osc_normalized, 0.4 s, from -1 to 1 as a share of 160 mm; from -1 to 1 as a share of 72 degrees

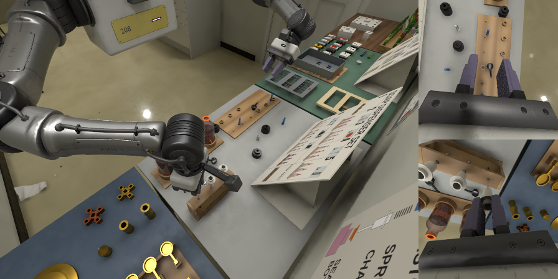R 601 -222 171, 1 0 -100, 50 -87 0, 14. L 470 270 206, -5 -70 -71, -100 7 0, 32. Base. Camera 789 -329 608, -47 41 -78, 69 73 -3

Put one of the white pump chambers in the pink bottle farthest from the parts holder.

[-0.046, 0.002, 0.385, 0.000, 0.000, 0.000, 0.80, 0.000, 0.000, 0.000, 0.000, 0.000, 0.000, 0.31, 0.000, 0.000, 0.000]
